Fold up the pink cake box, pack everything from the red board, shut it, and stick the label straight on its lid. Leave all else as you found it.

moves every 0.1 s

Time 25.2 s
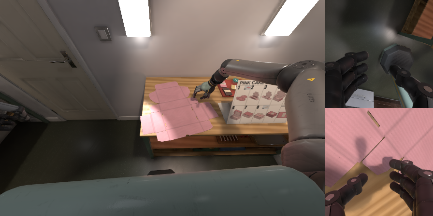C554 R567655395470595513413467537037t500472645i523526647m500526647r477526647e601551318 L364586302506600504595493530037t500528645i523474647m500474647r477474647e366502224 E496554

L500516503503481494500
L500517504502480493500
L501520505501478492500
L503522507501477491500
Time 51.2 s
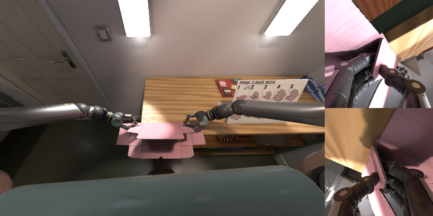C554 R536658337425566502530538412000t500494644i523506645m500508646r477510648e629561289 L452658335582557499531456584000t500508643i523494646m500494646r477493647e367561284 E496554

R500498505485509507500 L499499506486491492500t500476487i500520488r500515493
R499498505485509506500i500480488r500482491 L500499506485490493500
R499497506485510505500 L501499506485490494500
R498498506485510504500 L501500506485490495500
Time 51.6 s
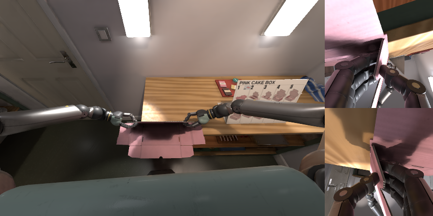C554 R536657340419559499514519403000t500494644i523505645m500508646r477510648e628563290 L452657338588548499515473595000t500508643i523495645m500494646r477493647e368566283 E496554

R497498507485510504500 L501500507484489496500
R497498507485510504500 L502500507484489496500
R496498506485510503500 L502500506485489496500
R495498505486511503500i500481489r500482491 L503500505485489496500
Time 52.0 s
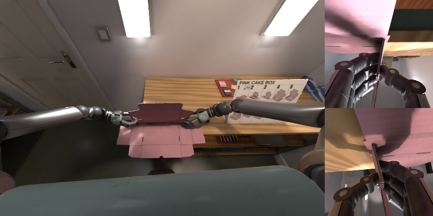C554 R536656343416555499499496400000t500493644i523506645m500508646r477510647e627565290 L452656341590543503499495600000t500508643i523495645m500494646r477493647e367570281 E496554

R494497504487512504500 L504500505485488496500i500518490r500516492
R493498501488513504500 L506500502488486496500
R492497498491515503500 L508500499490484496500
R490497496493516502500 L510499497492483497500
